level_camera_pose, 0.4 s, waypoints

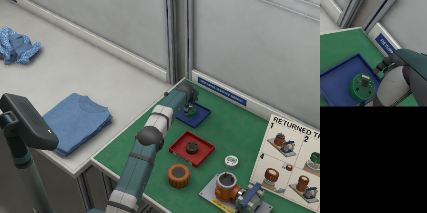R 66 1520 1514, -4 100 1, 44 0 90, 49, tips 15 3 124, 15 90 125, 6 44 74. Base. Camera 1570, -3 71 71, 100 5 0
R516880628496600501544500590049t500500500i500500500m500500500 B500500500

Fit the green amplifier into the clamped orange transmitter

R516881629479595522571500570049
